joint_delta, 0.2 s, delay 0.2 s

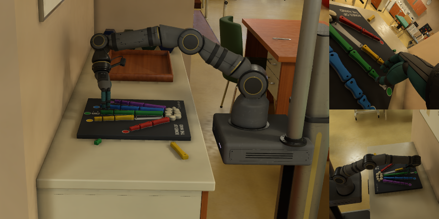R joints 10 53 11 48 27 87 -100, 570 47 49, -4 -3 -100, -7 100 -2, 23, tips 12 21 105, 17 56 105, 3 57 105. Torso joints 511. Base. Camera 466 1688 658, -5 -93 -35, -100 4 4

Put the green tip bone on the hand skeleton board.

R499481499528508474522501t500500499i500500500m500501500 B500500500
